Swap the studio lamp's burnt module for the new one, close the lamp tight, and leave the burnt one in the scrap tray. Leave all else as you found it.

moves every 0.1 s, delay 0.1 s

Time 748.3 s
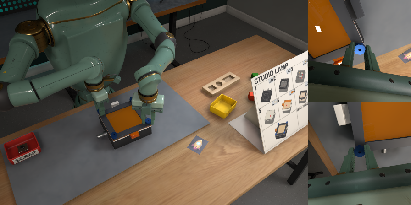C543 R446684434500600500556500417022e381634403 L495685421500600500599500486022e511640490

R500499501500482500500 L499501501500482501500e503495501
R500499501500464500500 L499501501500464500500
R500499500500449500500 L499499500501448500500
R500500500500440500500 L499499500501440500500
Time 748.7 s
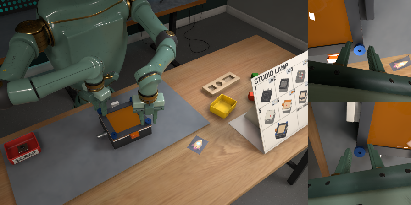C543 R446684434500600500583500444037e381632403 L495686421500600500597500523037e512638491

R500500500500440500500 L500499501501440500500
R500499501500439500500 L500498501501439500500
R499499501500439500500 L500499501501438500500
R499500501500439500500 L500499500501439500500
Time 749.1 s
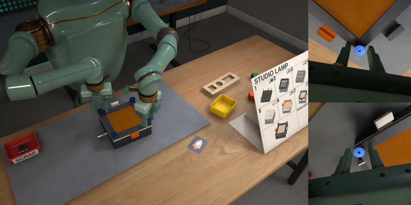C543 R447684434500600500596500527037e381626403 L495686421500600500544500590037e513634491

R500500500500438500500 L500499500501439500500
R500499501500439500500 L500499501501439500500
R499499500500440500500 L500499501501439500500e502486500
R499499500501440500500 L500499501501440500500
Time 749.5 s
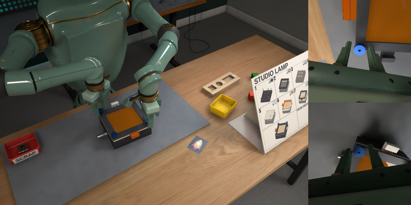C543 R447684434500600500539500592037e382621403 L495686421500600500457500590037e514630491

R500499500501439500500 L499499500501439500500
R500499501500439499500 L499499500501439500500
R500500501500440499500 L499498501501440500500
R500500501500439500500e501486501 L500499501501439500500
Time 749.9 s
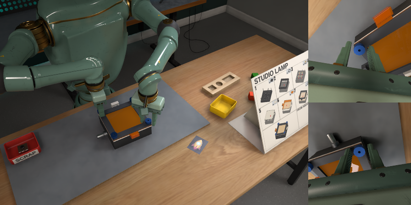C543 R447684434500600500453500588037e383616403 L495686421500600500403500524037e514625490

R500499501500440500500 L500499500500440500500
R500499500500439500500 L500499500500440501500
R499499500501439500500 L499499501501439501500e497485500
R499499500501440500500 L500499501501439500500
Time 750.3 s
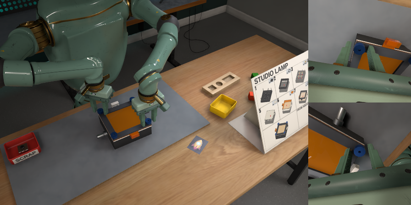C543 R447684434500600500402500519037e383611404 L495686421500600500420500440037e514620490

R500500500500439500500 L500499500501439500500
R500500501500439500500 L499499500501439500500
R500499501500440500500 L499499500500440500500
R499499501500440500500 L500499501500440500500
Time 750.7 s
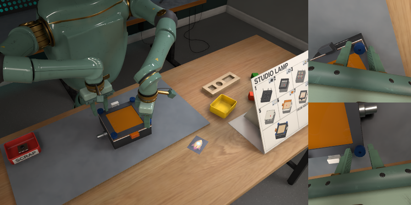C543 R447684434500600500423500437037e384607405 L495686421500600500496500400037e511615490

R500499500500442500500 L500499501500443501500e494486499
R500500500500463500500 L500499501500463501500
R500499500500486500500 L499499500500486500500
hold
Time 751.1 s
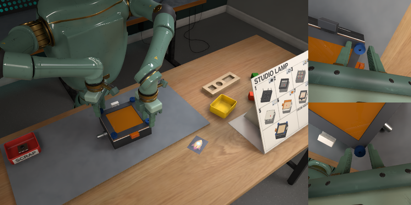C543 R447684434500600500478500403037e385604406 L495686422500600500558500418037e509610490

hold
R500500501500508500463 L500500501500508500463
R500500501500518500500 L500500501500518500500
R500500501500536500500 L500500501500536500500
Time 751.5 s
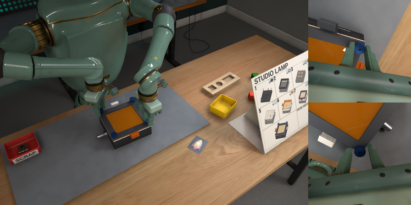C543 R447684434500600500471500404037e385604406 L495686421500600500552500414023e509610489

R499499500500552500500 L500500501499552500500
R499499500500559500500e498506499 L500500501499560500500
R500500501499560500500 L500500501499561500500e505511501
R500500501499561500500 L501500500499561500500
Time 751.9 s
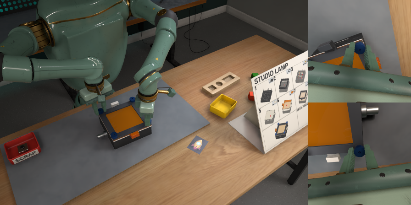C543 R447684434500600500414500449023e384607405 L495686422500600500481500402022e512615490

R500500501500562500500 L500500500498561500500
R500500501500561500500 L500500500498561500500
R500500501500561500500 L500500500498561500500
R500500501500560500500 L500500500499561500500
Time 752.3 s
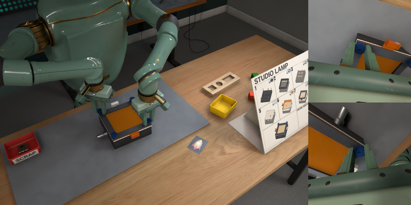C543 R446684434500600500406500535022e383610404 L495686422500600500411500454022e513620490

R500500501500560500500 L500500500499561501500e502511501
R500500501500562500500 L500500500499562501500
R500500501500561500500 L499500500499561501500
R500500501500561500500 L499500500499561501500
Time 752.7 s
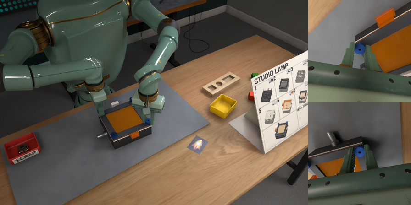C543 R446684434500600500468500595022e382615403 L495686422500600500408500540022e514625491

R500500501500561500500 L499500500498560501500
R500500501500562500500 L499500500498561501500
R500500501500561500500 L499501500499561500500e499509500
R500500501500561500500e500510500 L498501501499562500500
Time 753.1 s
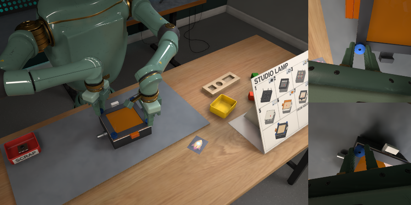C543 R446684434501600500554500584022e381621403 L495686421500600500472500596022e514630491

R500499500500560500500 L498501501498561500500
R500499500500561500500 L498501501498561501500
R500499500500561500500 L498501501499561501500
R500499501500561500500 L498501501499561501500
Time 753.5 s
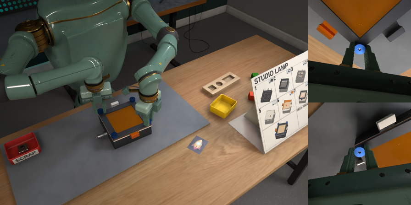C543 R446684434500600500599500512022e381626403 L495686421500600500557500582022e513634491

R500499501500561500500 L499501502499561501500
R500499501500561500500 L499501502498561501500
R500499501500557500500 L499501502498557501500
R500499501500536500500 L499501502499537501500
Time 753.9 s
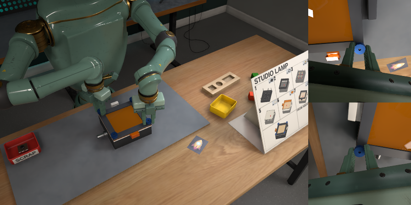C543 R446685434500600500572500431022e381632403 L495686421500600500600500508022e512638491

R500499501500514500500
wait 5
R500499502
hold
hold
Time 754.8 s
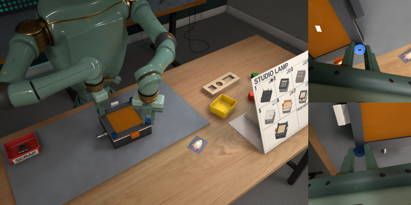C543 R446685434500600500556500417022e381634403 L495686421500600499599500486022e512640491

R500499502500492500515 L499501501501492500515
R500499502500482500500 L499501501501482500500
R500499501500464500500 L499500501501464500500
R500500501500449500500 L500499501501448500500e505490501
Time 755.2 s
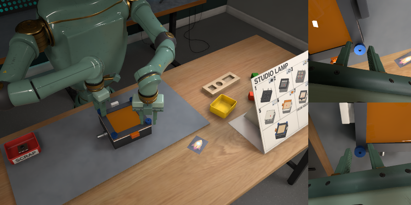C543 R446684435500600500570500428037e381634403 L495686421500600500600500504037e511639491

R500500500500441500500 L500499501501440500500
R500499500500439500500 L500499501500440500500
R500499500500439500500 L500499500500440500500
R500499501500440500500e502483500 L500499501501440500500
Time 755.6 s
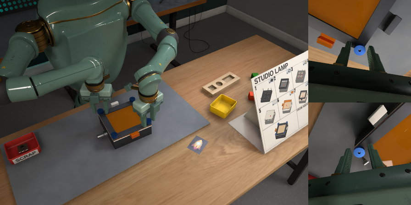C543 R447684434500600500600500506037e381628403 L495686421500600500563500578037e513636491

R499500501500439500500 L500499501501438500500
R499499500500440500500 L500499500501439500500
R500499500500439500500 L499499500501439500500
R500499501501439500500 L499499500501440501500
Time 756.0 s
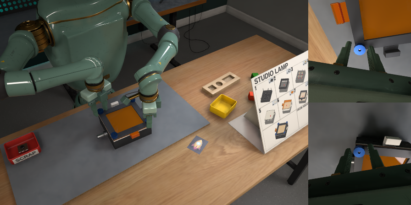C543 R446684434500600500559500581037e382622403 L495686421500600500479500598037e514632491

R500500501501439500500 L500499501501439500500e501486500
R500500500500440500500 L500499501501439500500
R499499500500440500500 L499498500501440500500
R499499501500438500500 L499499500501439501500
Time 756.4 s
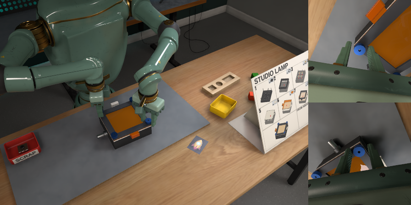C543 R447685434500600500475500597037e383617403 L495686421500600500411500546037e515627491

R500499501500438499500 L500499501501439500500
R500500500501439500500 L500499501501439500500
R500500500501439500500 L499499500501438500500e497485500
R500499500500440500500e502487502 L500499500500439500500
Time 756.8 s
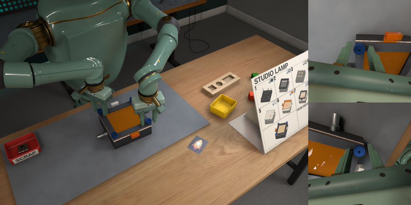C543 R447685434500600500409500541037e383612404 L495686421500600500408500460037e514622490

R499499501500439500500 L500499500500439500500
R500499501500439500500 L499498501501440501500
R500500501500439500500 L500499501501439501500
R500499500500439500500 L500499500501439500500
